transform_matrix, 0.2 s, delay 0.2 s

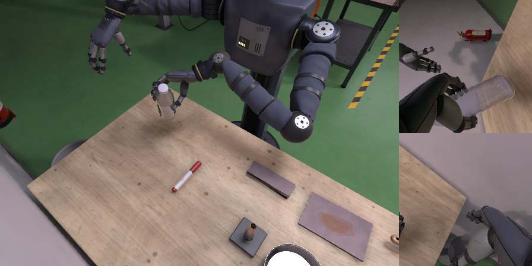R 555 -255 262, 0 0 -100, 100 0 0, 96, tips 15 -12 123, 21 106 124, 4 106 125, -13 107 122, -28 104 102. L 518 -84 154, 80 3 -60, -19 96 -20, 52, tips 15 -13 124, 20 -81 125, 4 -80 125, -13 -78 122, -28 -78 109. Camera 919 393 748, -48 -40 -78, -62 78 -1
right matrix: 0.001 1.000 -0.001 0.555 1.000 -0.001 0.000 -0.255 0.000 -0.001 -1.000 0.262; gripper: 0.096; thumb: 0.015 -0.012 0.123; index: 0.021 0.106 0.124; middle: 0.004 0.106 0.125; ring: -0.013 0.107 0.122; little: -0.028 0.104 0.102
left matrix: -0.574 -0.191 0.796 0.518 -0.274 0.961 0.033 -0.084 -0.771 -0.199 -0.604 0.154; gripper: 0.052; thumb: 0.015 -0.013 0.124; index: 0.020 -0.081 0.125; middle: 0.004 -0.080 0.125; ring: -0.013 -0.078 0.122; little: -0.028 -0.078 0.109

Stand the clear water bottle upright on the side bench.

right matrix: 0.001 1.000 -0.001 0.555 1.000 -0.001 0.001 -0.255 0.001 -0.001 -1.000 0.262
left matrix: -0.467 0.014 0.884 0.497 -0.044 0.998 -0.039 -0.133 -0.883 -0.057 -0.466 0.133; gripper: 0.037; thumb: 0.014 -0.035 0.120; index: 0.021 -0.068 0.124; middle: 0.004 -0.075 0.124; ring: -0.012 -0.075 0.121; little: -0.028 -0.076 0.109
